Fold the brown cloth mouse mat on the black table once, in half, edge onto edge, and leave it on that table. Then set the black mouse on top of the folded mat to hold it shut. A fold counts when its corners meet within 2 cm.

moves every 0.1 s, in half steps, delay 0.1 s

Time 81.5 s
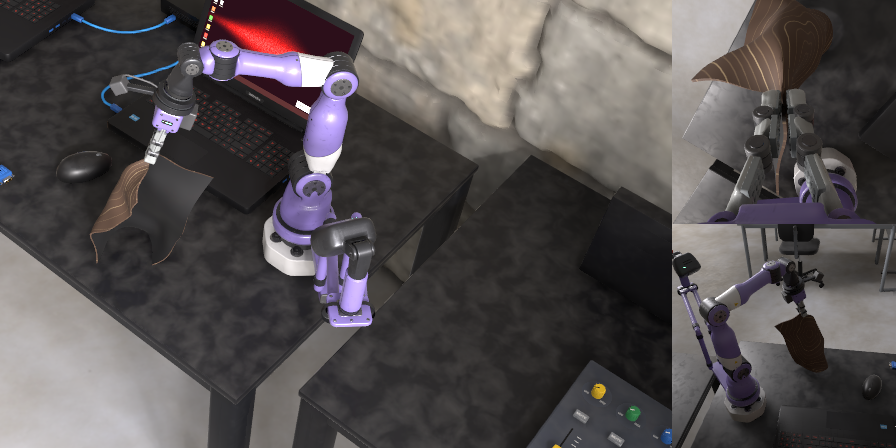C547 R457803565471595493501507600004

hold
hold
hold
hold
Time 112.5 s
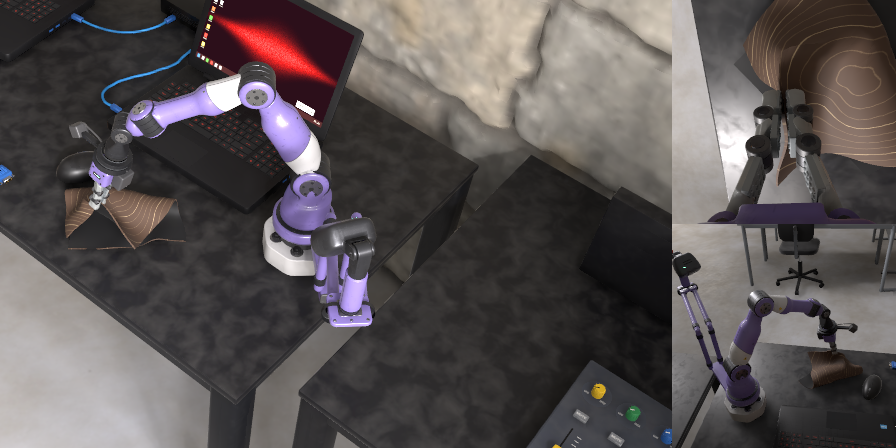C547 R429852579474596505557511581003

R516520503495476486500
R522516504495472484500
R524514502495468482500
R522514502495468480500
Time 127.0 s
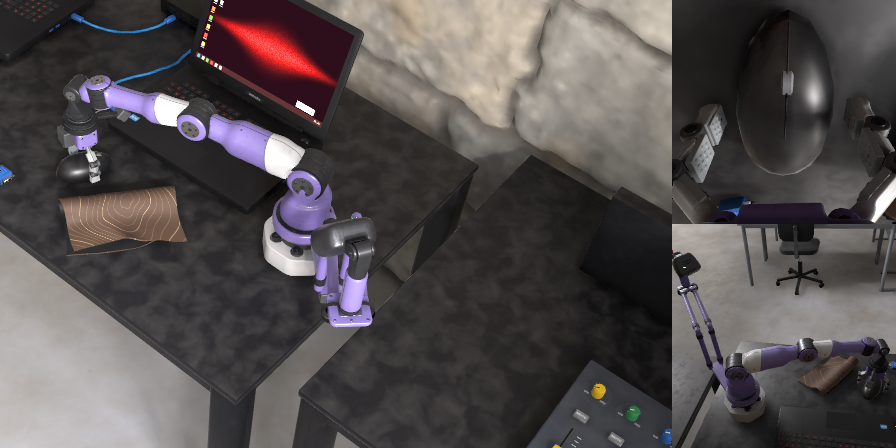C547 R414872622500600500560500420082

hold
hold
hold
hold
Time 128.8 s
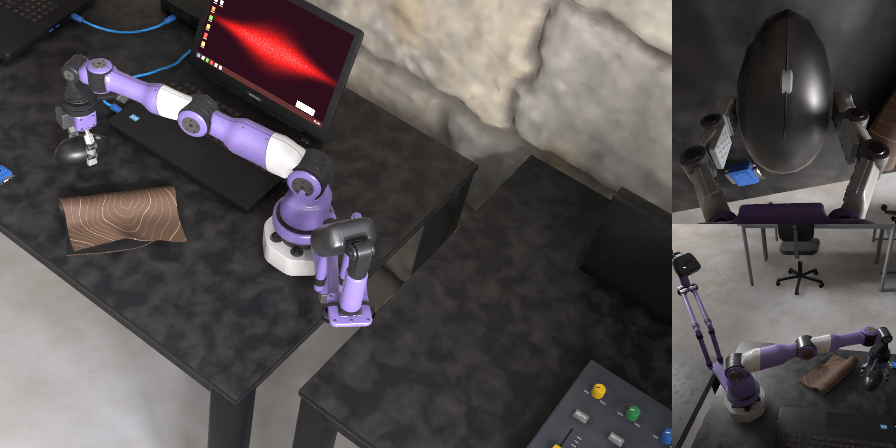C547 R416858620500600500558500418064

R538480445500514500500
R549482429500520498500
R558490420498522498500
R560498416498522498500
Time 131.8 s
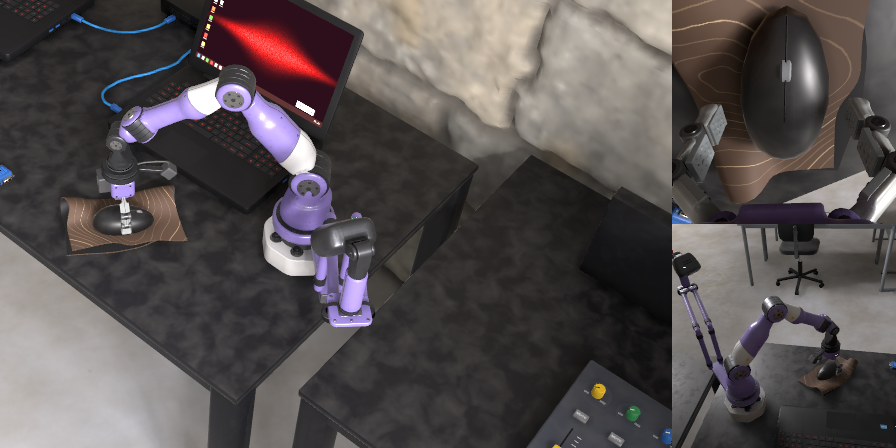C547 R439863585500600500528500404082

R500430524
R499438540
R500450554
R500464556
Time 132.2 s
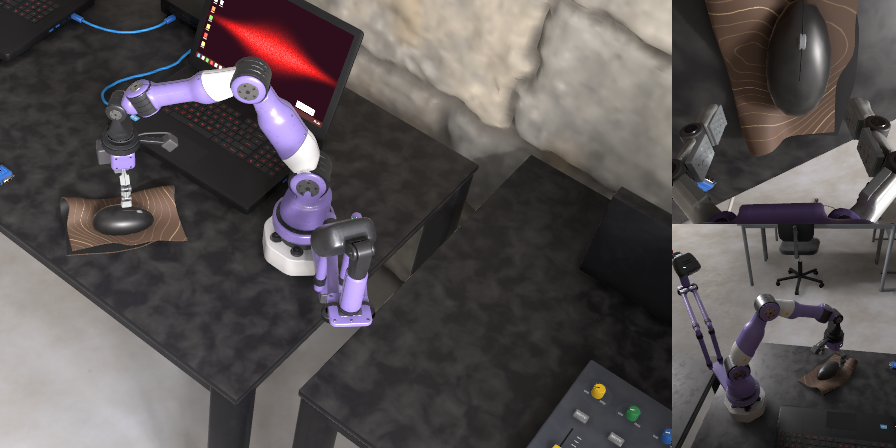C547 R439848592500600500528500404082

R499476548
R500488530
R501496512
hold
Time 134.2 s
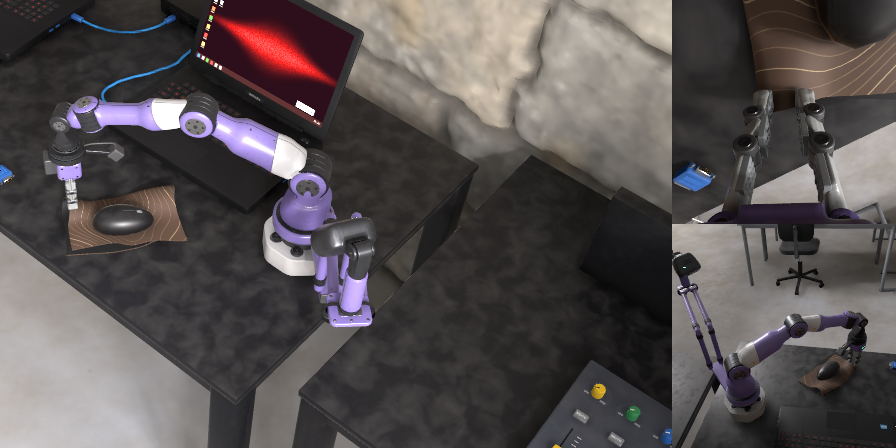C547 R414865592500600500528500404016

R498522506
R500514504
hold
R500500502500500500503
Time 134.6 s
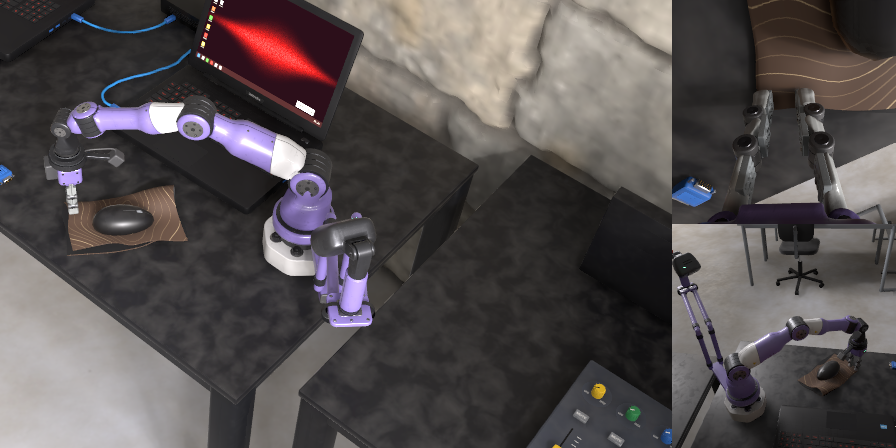C547 R414869593500600500528500404016

R500486500
R502472500500500500509
R504458500
R506446500500500500521
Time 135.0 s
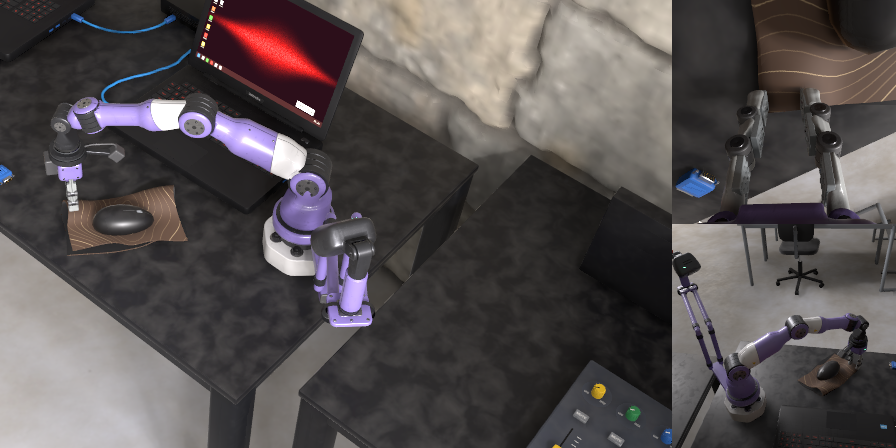C547 R414863593500600500528500404025

R514438503
R522434508500500500535
R531440516
R537452521500500500528
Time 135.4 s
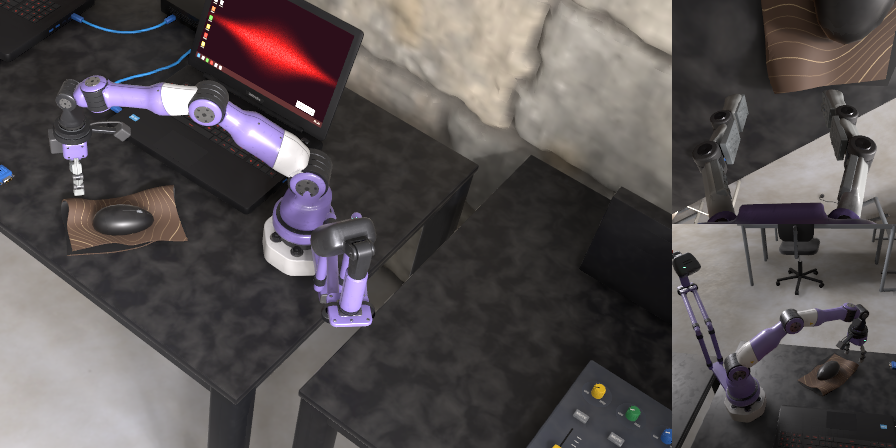C547 R419849595500600500528500404070

R535466521
R529476516
R515488509
hold
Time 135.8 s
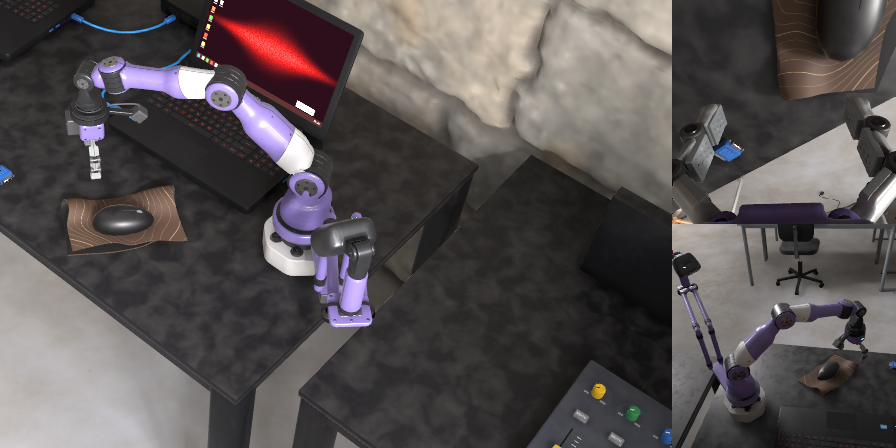C547 R425843599499600500528500404082

hold
hold
R500500500
hold
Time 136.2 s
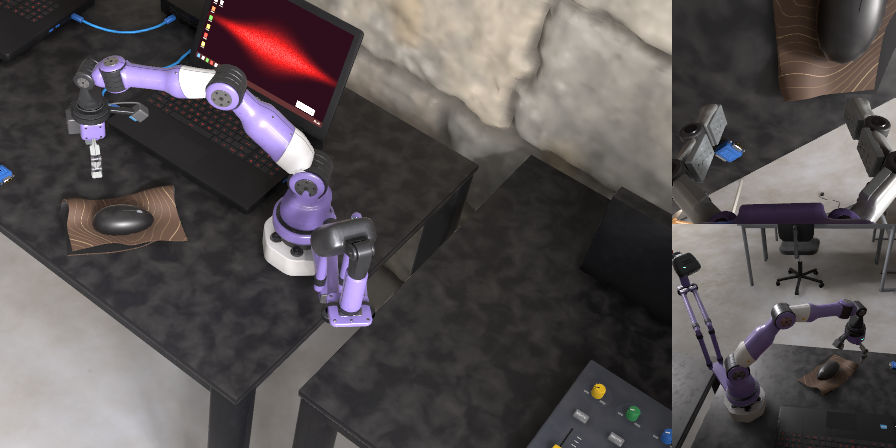C547 R425843599500600500528500404082

hold
hold
hold
hold
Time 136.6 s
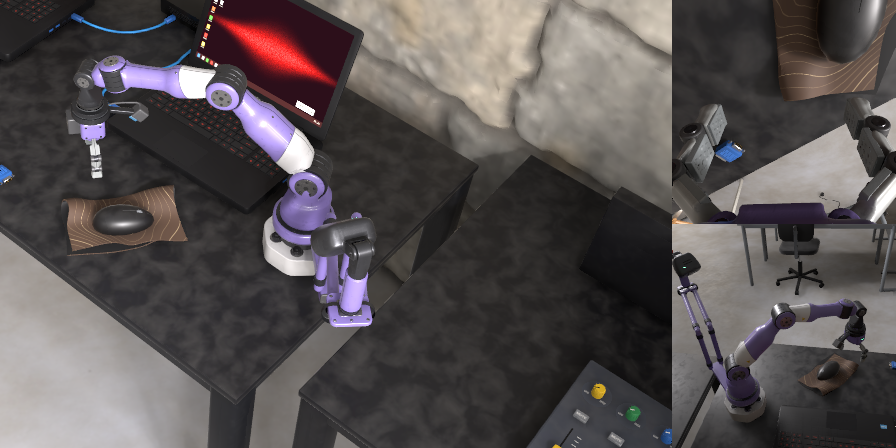C547 R425843599500600500528500404082

done
